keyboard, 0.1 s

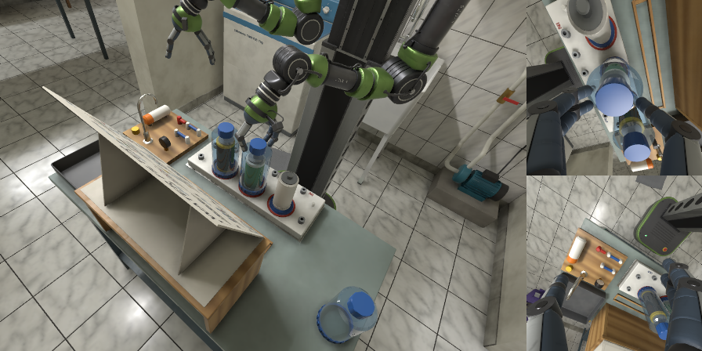R -196 445 889, 0 100 0, 100 0 1, 126, tips 0 -75 145, 12 74 146, -12 74 146. L 44 513 558, 2 100 -1, -87 1 -49, 60, tips 0 39 145, 12 -38 147, -12 -37 146. Base. Camera 750, 9 76 65, 99 -12 0

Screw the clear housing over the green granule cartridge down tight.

L> z3
